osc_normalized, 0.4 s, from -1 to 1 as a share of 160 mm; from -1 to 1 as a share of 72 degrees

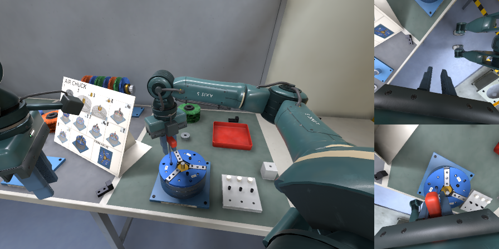R 453 -251 149, -5 -1 -100, -11 -99 1, 17. L 399 30 260, 0 0 -100, -96 27 0, 22. Base. Head -37 34. Camera 99 -53 517, 66 -50 -57, -60 -80 0

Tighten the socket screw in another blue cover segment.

[-0.010, -0.011, -0.001, -0.002, -0.003, -0.643, 0.99, 0.000, 0.000, 0.000, 0.000, 0.000, 0.000, 0.60, 0.000, 0.000, 0.000, 0.000, 0.000]
